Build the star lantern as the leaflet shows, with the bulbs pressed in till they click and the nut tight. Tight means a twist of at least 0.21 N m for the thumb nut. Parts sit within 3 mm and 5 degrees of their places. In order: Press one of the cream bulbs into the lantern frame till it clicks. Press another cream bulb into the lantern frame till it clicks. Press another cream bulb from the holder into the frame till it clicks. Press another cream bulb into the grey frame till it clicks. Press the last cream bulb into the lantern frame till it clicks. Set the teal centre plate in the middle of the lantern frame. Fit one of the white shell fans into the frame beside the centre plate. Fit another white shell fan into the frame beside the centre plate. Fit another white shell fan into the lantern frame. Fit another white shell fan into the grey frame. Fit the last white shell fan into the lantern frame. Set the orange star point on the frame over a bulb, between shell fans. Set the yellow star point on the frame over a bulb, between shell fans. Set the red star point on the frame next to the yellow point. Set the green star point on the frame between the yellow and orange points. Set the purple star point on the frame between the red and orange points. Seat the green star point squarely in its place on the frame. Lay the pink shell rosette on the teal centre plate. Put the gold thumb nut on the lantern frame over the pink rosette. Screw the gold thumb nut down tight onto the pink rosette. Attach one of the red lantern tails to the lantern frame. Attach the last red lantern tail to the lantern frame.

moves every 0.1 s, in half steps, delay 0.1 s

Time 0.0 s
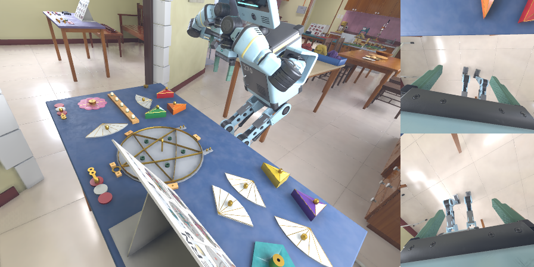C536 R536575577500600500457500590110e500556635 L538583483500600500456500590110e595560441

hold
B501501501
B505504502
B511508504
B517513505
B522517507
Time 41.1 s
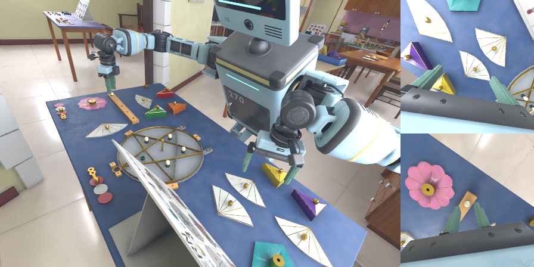C536 R406618478500600500510500599031e456566537 L562604345500600500404500527110e635562324

R500524502
R500514500
R500506500
hold
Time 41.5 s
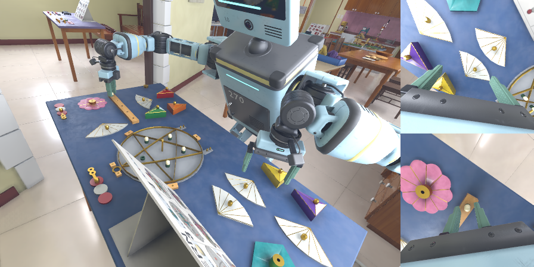C536 R406623478500600500510500599031e456567537 L561604345500600500404500527110e635562324

hold
R500500500500500500468 L500500500500500500460
L500500500500500500460
L500500500500500500460
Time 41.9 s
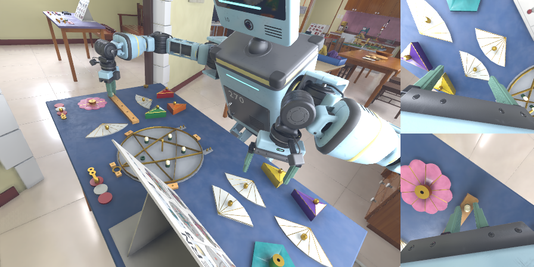C536 R406623478500600500510500599020e456567537 L561604345500600500404500527097e635562324

L500500500500500500460
L500500500500500500470
hold
hold
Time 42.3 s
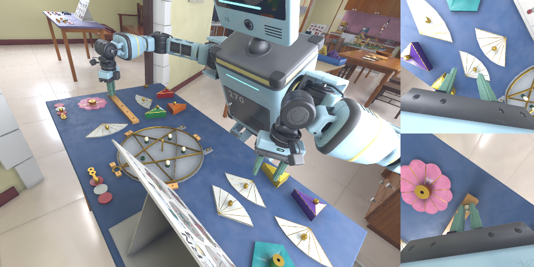C536 R406623478500600500510500599012e456567537 L561604345500600500404500527046e635562324

hold
R502490500 L501494492
R504474498 L502484480
R512460481e497482494 L500482456
R525454452 L497488423e510496503
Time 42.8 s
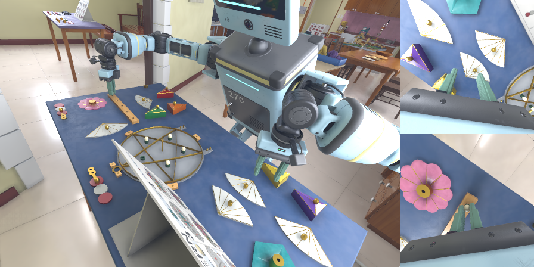C536 R406621478500600500510500599012e456567537 L562602343500600500404500527046e635562324

R541464426 L498496397
R555482407 L500500381
R560498399 L502508378
R558498395 L502514378
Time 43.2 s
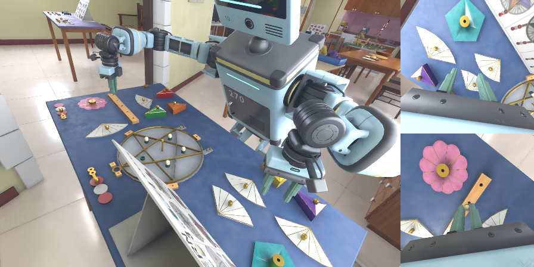C536 R415614463500600501510500599012e453563530 L561601322500600500404500527046e637562325

R556500395 L501530392
R558502397 L498554415
R560498399 L497566447
R562494400 L498560476e496508498
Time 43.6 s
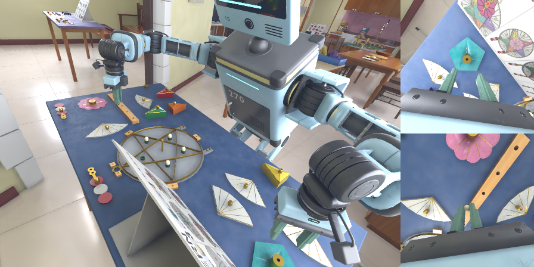C536 R428614440500600501510499599012e449563514 L561607299500600501404500527046e634564324

R564496400e498490413 L501542492
R564498400 L502520498
R562498400
R558502401
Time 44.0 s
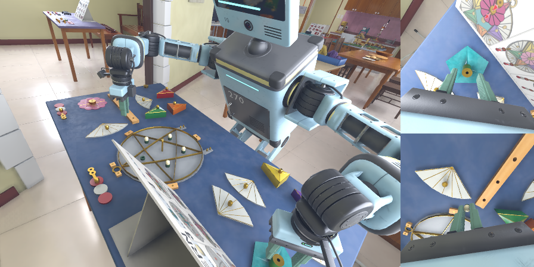C536 R442613418500600501510499599012e449561494 L561617296500600500404500528046e633566324

R556500401 L500502502
R558498399
R558500403 L500500500
R558502405
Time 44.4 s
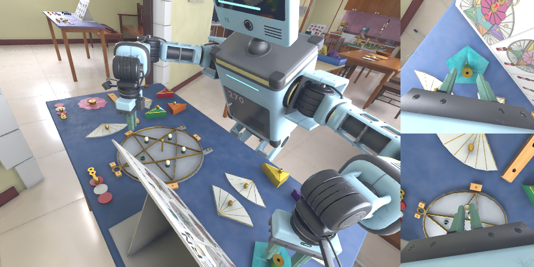C536 R455613395500600501510499599012e454561472 L561617296500600500404500528046e634566324

R550508418
R538516435
R524520460 L500500500
R510520481
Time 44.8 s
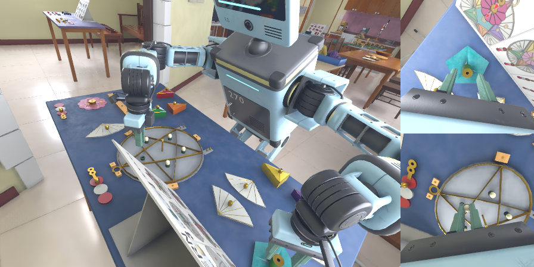C536 R466615377500600501510499599012e464563454 L561617296500600500404500527046e634566324

R503514494
hold
hold
hold
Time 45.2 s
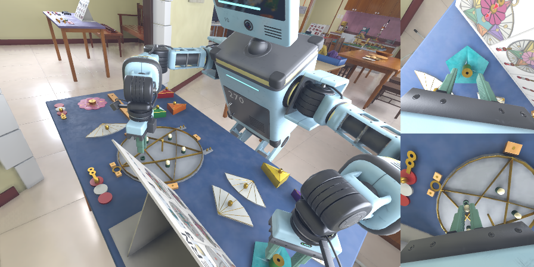C536 R467617375500600500510500599012e465564452 L561617296500600500404500527046e634566324

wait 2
R500508498 L500510502
R502514496 L500520504
R504516496 L502524502
R502514496 L502524502
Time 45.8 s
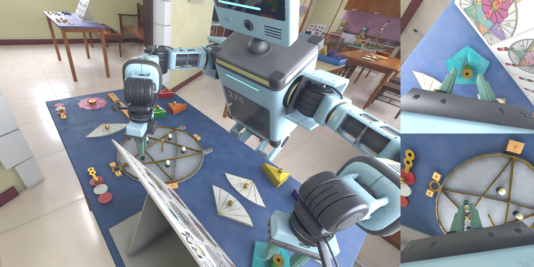C536 R468619374500600500510500599012e465565451 L561619297500600500404500527046e634566324

R502512496e502498498 L502520502
R502510496 L502514500
R500510498 L500506500
R500514500
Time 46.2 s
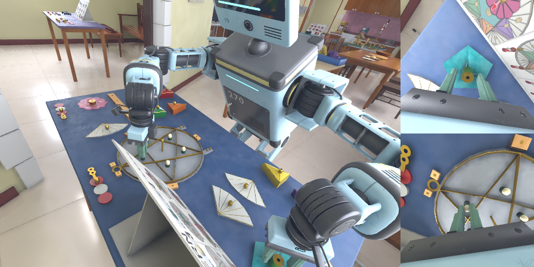C536 R468622374500600500510500599012e466565451 L562624297500600500404500527046e634568324

R500516502
R500514502 L500500500
R500512500
hold
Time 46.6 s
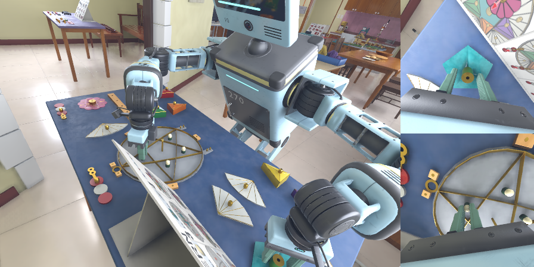C536 R468624374500600500510500599012e466566451 L562624297500600500404500527046e634568324

R500506500
R500500502
hold
hold
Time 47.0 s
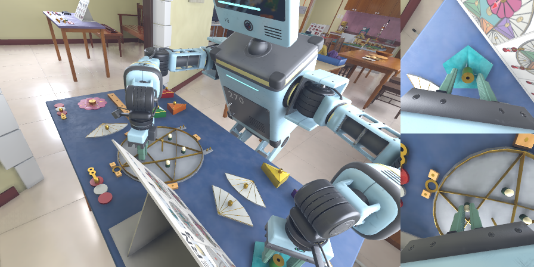C536 R468624374500600500510500599012e466566451 L562624297500600500404500527046e634568324

hold
R500500500500500500519 L500500500500498500460
L500500500500498498460
L500500500500500498461
hold
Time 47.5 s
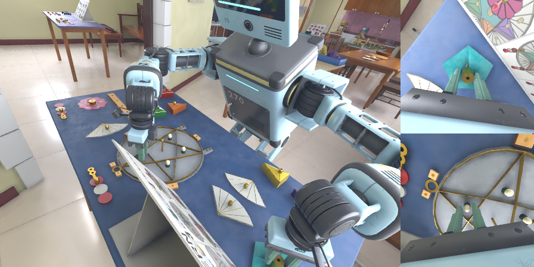C536 R468624374500600500510500599028e466566451 L562624297500600500404500527025e634568324

hold
hold
R500490500 L500490500
R500472500 L500472500
R485460513 L495446506
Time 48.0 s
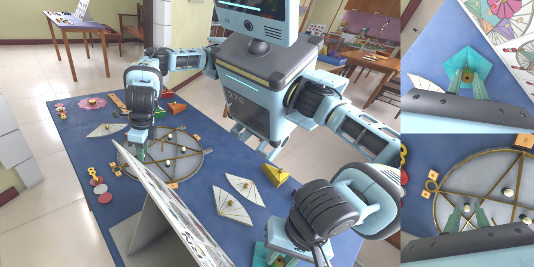C536 R468623374500600500510500599031e466566451 L562623297501600500404501527025e634568324

R461458530 L489420513
R439470550 L473412532500502500500
R426490563 L454422556
R419502568 L439448572502504500500e455476492
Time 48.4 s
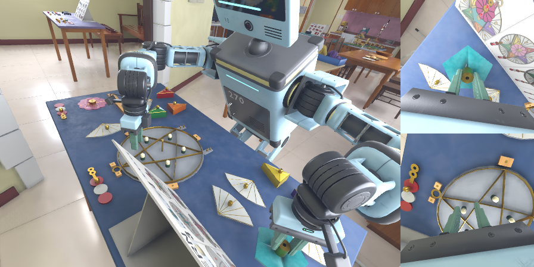C536 R460615380500600500510500599031e462562457 L559608300500600500404500527025e632564323

R415502570 L428478581502504500500e445482491
R410498574 L423496587500504500500e435490492
R412500576 L421502587500506500500e426494495
R421496571 L419500587500506500500e422492498
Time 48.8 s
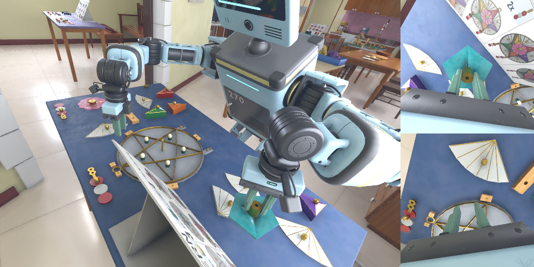C536 R442615396500600500510500599031e454563472 L544601318501600500405501530025e619560321

R432502560500500500500 L421502587502506500500e417494502
R450512541 L425502585502506502500e415494508
R469522525 L427500585500504502500e416492512
R487518511 L425496585500504500500
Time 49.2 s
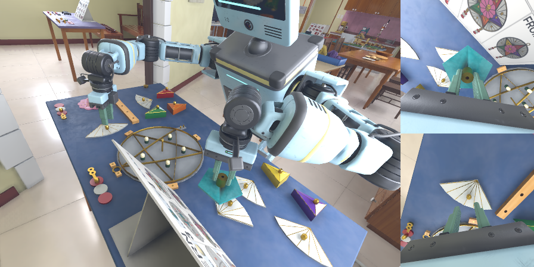C536 R427616409500600500510500599031e451563482 L526601337501600500406500534025e601559322

R496512504 L426498583500506500500
L423500585500506502500
L421504587500506502500
L421504587500506500500
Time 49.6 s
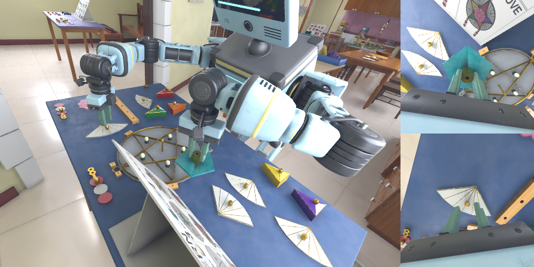C536 R425619410500600500510500599031e451565483 L510601356500600500408500538025e580557328

L421502585e414490554
L428500579502504502500
L439500570
L450508557500502500500
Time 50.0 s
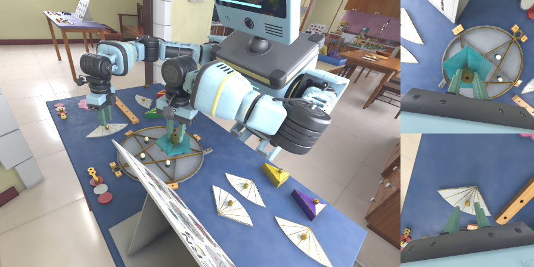C536 R425618410500600499510501599031e451563483 L492601375500600500409500541025e560555340

L462512542
L477516528
L491516513
L498510504
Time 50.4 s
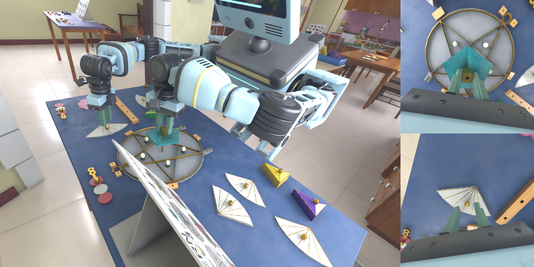C536 R425619410500600500510500599031e451564483 L484604385501600500409501542025e551557348

hold
L500500498500502500500
hold
hold
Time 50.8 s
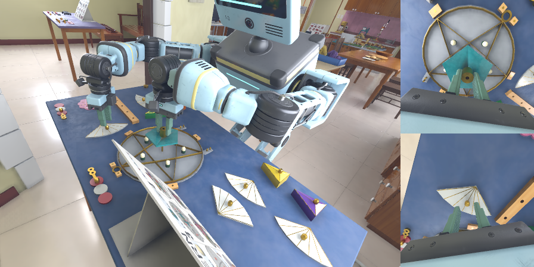C536 R425619410500600500510500599031e451564483 L483605386500600500410500543025e550557348

hold
R500510502500500500505 L498506502
R500520502 L496512504500502500500
R502528500 L496512504
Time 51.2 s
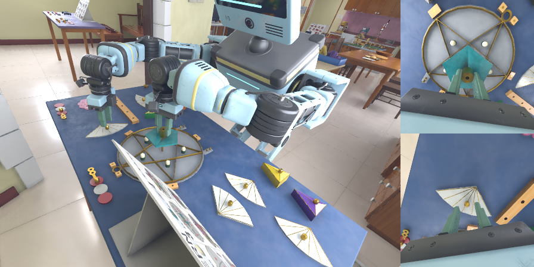C536 R425620410500600500510500599037e451564483 L483606386500600500410500543025e550558348

R502528500500500500497 L496510502
R502522500 L498512502
R500512500 L500514502
R500506500 L500508500
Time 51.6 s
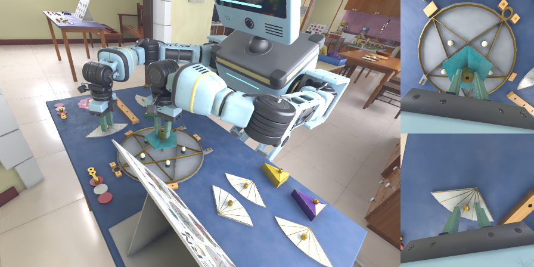C536 R425625410500600500510500599033e451567483 L483609386501600500410500544025e550559349

hold
hold
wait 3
L500510500500502502500
L500522498
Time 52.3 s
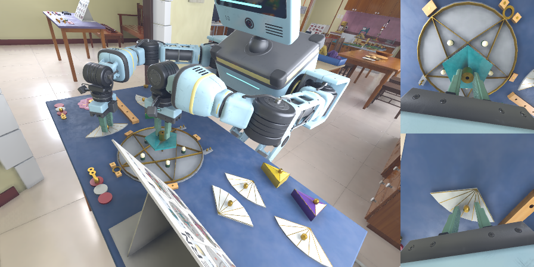C536 R425626411500600500510500599033e451567483 L483610386501600500410500544025e550560349

L500532498
L500538498498500500500
L500536498
L498530498
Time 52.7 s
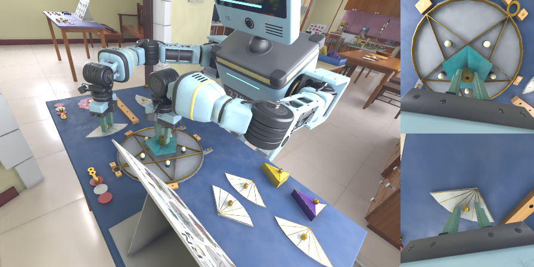C536 R425626411500600500510500599033e451567483 L483616386500600500411500545025e550563348

L498524498
L498520498
L498514498
L498510498
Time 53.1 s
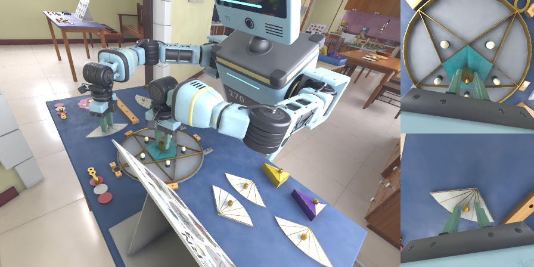C536 R425626411500600500510500599033e451567483 L483621386500600500410500545025e550566348

L498506498
hold
hold
L500500500500500500500
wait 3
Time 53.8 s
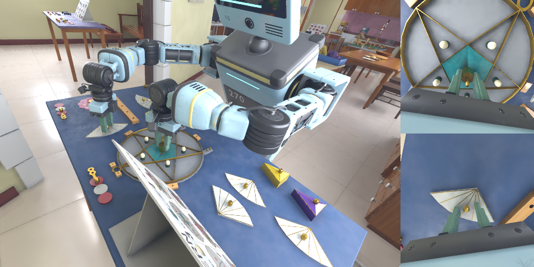C536 R425626410500600500510500599033e451567483 L483623386500600500410500544025e550567348

R500500500500500500466 L500500500500500500521
hold
hold
hold
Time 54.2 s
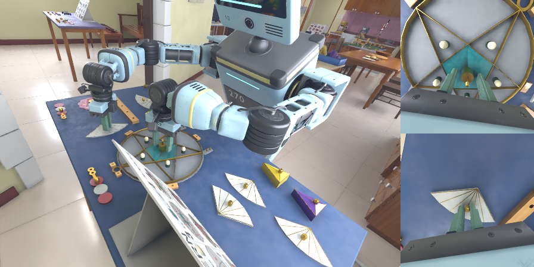C536 R425626411500600500510500599013e451567483 L483623386500600500410500544046e550567348

L498494500
L498476500
L502454498
L513436491
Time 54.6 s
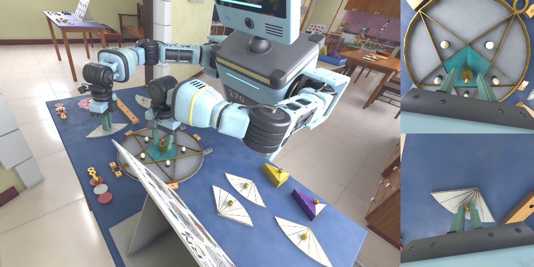C536 R425626410500600500510500599013e451567483 L483619386500600500410500544046e550566348

R500494500 L536436479
R502478496 L572464463500498500500
R511462489500510500500 L599490451500496500500
R526458478500536500500 L614500449500496500500
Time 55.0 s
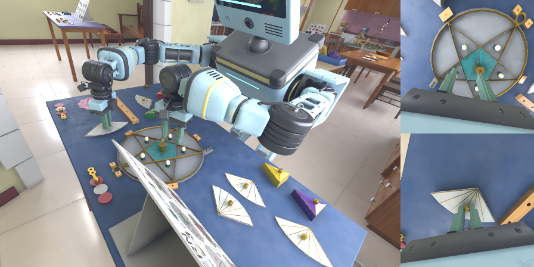C536 R425623410500600500511500599013e451566483 L494609380500600500410500543046e557560342

R535466469500560500500 L616504449500496498500
R537478467500574500500 L616504449500494498500e612502445
R533486467500580498500 L612502447502494498500e617500453
R533492469500580498500 L610502448502494498500e618504463
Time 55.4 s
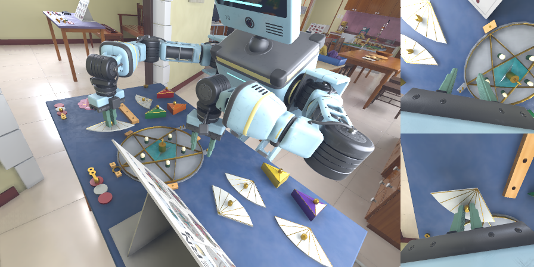C536 R433616403500600500555500583013e452563479 L519609368499600499408499540046e580561327

R531498473500582500500 L610502448500496498500e621506474
R529496473500582502500 L609500450500496498500e626504484
R529500475500582500500 L605508454500496498500e625506494
R531502473500580500500 L590518461
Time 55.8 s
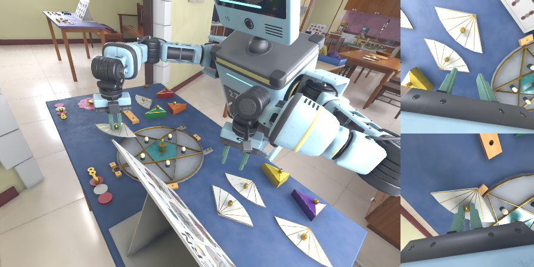C536 R440616397500600500594500535013e454562474 L543610357500600500407500537046e608562321

R531500471500582500500 L565528470500498500500
R531500471500580500500 L532540485
R531502471500578500500e513492473 L508542497
R531504473500572500500 L498526500500500498500
